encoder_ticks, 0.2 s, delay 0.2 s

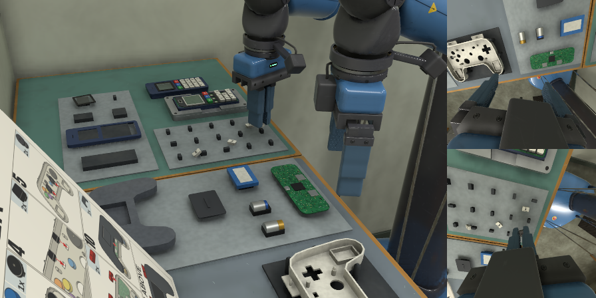R joints -14 -4 109 0 -104 104, 398 -135 43, 0 0 -100, -100 -1 0, 9. L joints -14 13 100 0 -113 -31, 494 116 110, 0 0 -100, -71 -71 0, 94. Torso joints 777. Camera 959 420 448, -56 -65 -51, -76 65 1
1887,2001,3282,2048,863,3227,9,1894,2201,3181,2048,760,1690,94,777

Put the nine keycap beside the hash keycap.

1913,1990,3297,2047,854,3022,7,1894,2201,3181,2048,760,1690,94,777
